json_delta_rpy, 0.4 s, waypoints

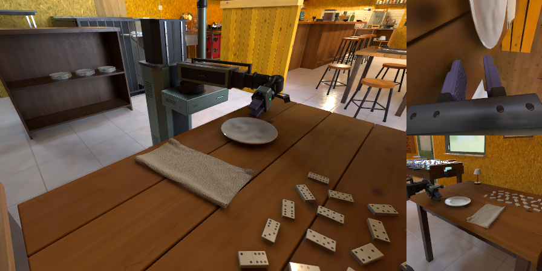R 501 -51 30, 2 -90 -44, 1 -44 90, 28. Camera 906 -750 359, -62 61 -50, 70 71 1

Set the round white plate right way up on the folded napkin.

{"arm": {"position": {"x": 46.1, "y": -13.7, "z": 1.3}, "rotation": {"roll": -0.5, "pitch": 0.0, "yaw": 0.6}}}
